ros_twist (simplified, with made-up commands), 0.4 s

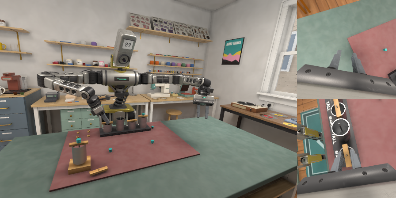R 373 -141 931, -1 50 -87, 100 1 0, 23. L 641 359 1017, 41 -29 -87, -58 -82 0, 32. Base. Camera 1206 -222 1269, -90 38 -22, 38 92 6

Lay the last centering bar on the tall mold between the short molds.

right_twist: {linear: {x: 0.000, y: -0.003, z: 0.066}, angular: {x: 0.00, y: 0.00, z: -0.01}}
right_gripper: {position: 0.023}
left_twist: {linear: {x: 0.000, y: 0.000, z: 0.000}, angular: {x: 0.00, y: 0.00, z: 0.00}}
left_gripper: {position: 0.032}
cmd_vel: {linear: {x: 0.000, y: 0.000}, angular: {z: 0.000}}
